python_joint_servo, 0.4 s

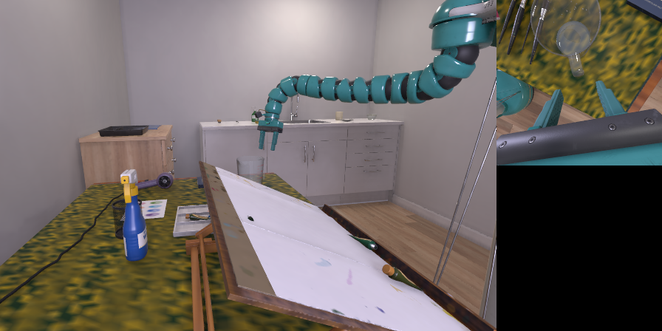R joints 75 29 -15 3 15 -33 97, 581 -672 178, 21 17 -96, 64 -77 0, 56. Torso joints 668. Camera 935 609 388, -20 -96 -22, -98 20 -1
arm.servo_j([1.317, 0.514, -0.263, 0.051, 0.260, -0.571, 1.697])
arm.gripper.move(0.056)
torso.move(0.668)

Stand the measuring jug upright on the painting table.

finish()
